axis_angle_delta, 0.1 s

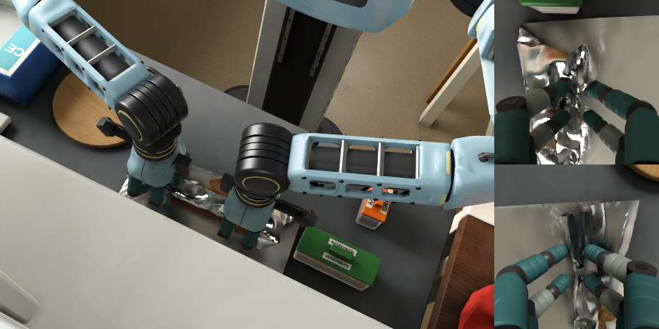R 437 -77 52, 0 0 -100, -100 0 0, 15, tips 19 -17 131, 19 15 130, -19 15 131, -19 -15 131. L 434 74 54, 0 0 -100, 100 1 0, 15, tips 19 16 131, 19 -15 130, -19 -15 131, -19 15 131. Base. Camera 721 120 834, -43 -10 -90, -42 90 11

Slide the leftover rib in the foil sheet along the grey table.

right position: -0.1 0.0 0.8; rotation: -0.33 0.40 -0.86 0.2; gripper: 2.1; thumb: 0.0 -0.1 0.0; index: 0.0 0.5 0.0; middle: 0.0 0.3 0.0; ring: 0.0 -0.4 0.0
left position: 0.0 0.1 0.8; rotation: 0.71 0.69 0.15 0.1; gripper: 2.1; thumb: 0.0 0.2 0.0; index: 0.0 -0.4 0.0; middle: 0.0 -0.3 0.0; ring: 0.0 0.3 0.0
base: 0.0 0.0 0.0
